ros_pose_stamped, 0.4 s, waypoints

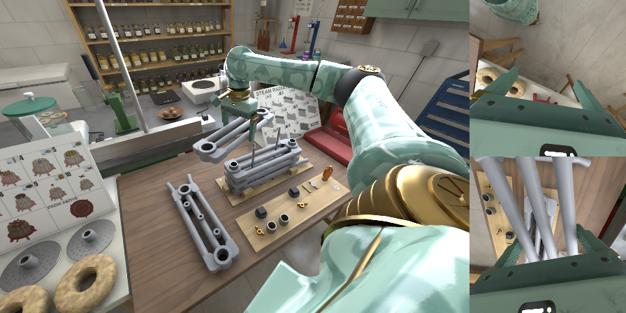R 496 -453 241, 0 1 -100, 100 9 0, 101. L 299 398 290, -1 0 -100, -1 100 0, 110. Base. Head -46 40. Camera 138 -63 581, 53 -55 -65, -72 -69 0
right_pose: {position: {x: 0.4961, y: -0.4525, z: 0.2412}, orientation: {x: -0.676, y: -0.737, z: -0.001, w: 0.004}}
right_gripper: {position: 0.1006}
left_pose: {position: {x: 0.2992, y: 0.3977, z: 0.2898}, orientation: {x: 0.004, y: -1.000, z: 0.002, w: 0.003}}
left_gripper: {position: 0.1100}
base: {forward: 0.0000, left: 0.0000, turn_left: 0.000}
head: {pan: -0.804, tilt: 0.704}

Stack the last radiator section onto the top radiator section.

right_pose: {position: {x: 0.4513, y: -0.5367, z: 0.2820}, orientation: {x: -0.778, y: -0.629, z: -0.003, w: 0.001}}
right_gripper: {position: 0.0850}
left_pose: {position: {x: 0.2982, y: 0.3988, z: 0.2893}, orientation: {x: 0.004, y: -1.000, z: 0.003, w: 0.003}}
